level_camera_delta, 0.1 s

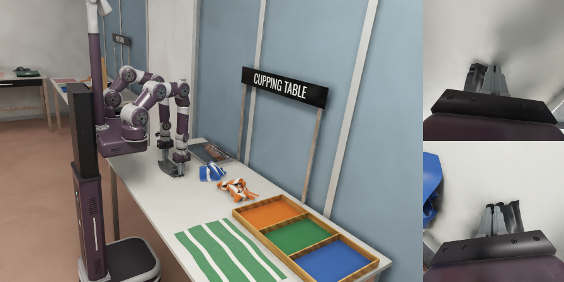R -130 860 1697, 0 100 0, -85 0 -52, 6. L -250 860 1890, 0 100 0, 85 0 52, 3. Base. Camera 885, 2 36 93, 100 -6 0

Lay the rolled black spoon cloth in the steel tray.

R500500501500500500501 L500500501500500500497 B502504500
